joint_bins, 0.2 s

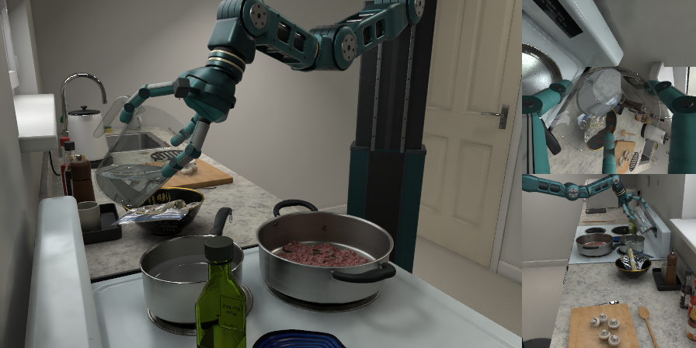R joints 23 64 42 1 -77 88, 682 -360 1189, 11 -73 -67, -56 -60 57, 110, tips 0 -65 153, 54 31 153, -54 31 153. Torso joints 826. Camera 1253 7 1312, -92 -30 -26, -31 95 0

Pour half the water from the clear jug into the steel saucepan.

128 128 126 128 131 128 165 128 128 128 128 128 128 128 128 128 117
